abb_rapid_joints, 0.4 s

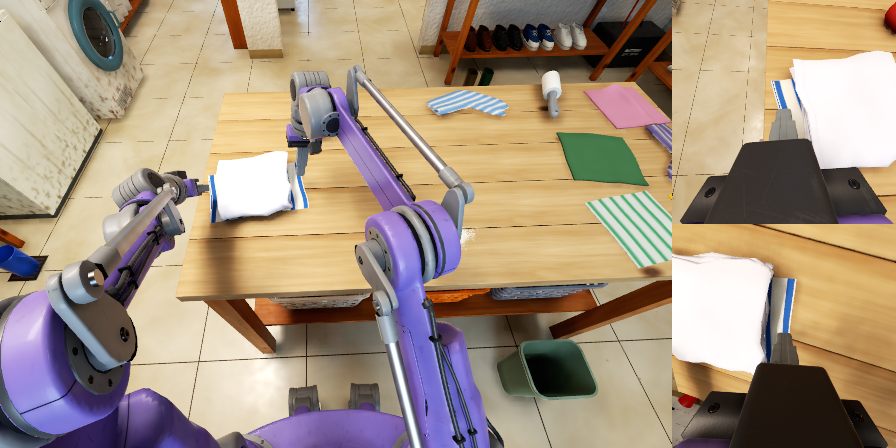R joints -18 44 88 8 81 7, 594 66 52, -3 17 -98, 16 -97 -18, 0. L joints 20 13 121 26 47 -25, 546 316 51, 65 -7 -75, 5 -99 13, 0. Torso joints 286. Camera 29 -3 670, 54 -2 -84, -5 -100 0
T_ROB_R: MoveAbsJ [-17.9,44.0,88.4,7.8,81.3,7.2], vmax, fine, tool0;
T_ROB_R: g_MoveTo 0.0;
T_ROB_L: MoveAbsJ [20.2,13.2,121.0,26.1,47.0,-25.1], vmax, fine, tool0;
T_ROB_L: g_MoveTo 0.0;
Set_torso [285.7];

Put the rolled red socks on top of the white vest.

T_ROB_R: MoveAbsJ [-17.2,43.6,80.1,7.8,81.4,6.5], vmax, fine, tool0;
T_ROB_R: g_MoveTo 0.4;
T_ROB_L: MoveAbsJ [21.9,9.0,112.7,27.4,47.7,-27.1], vmax, fine, tool0;
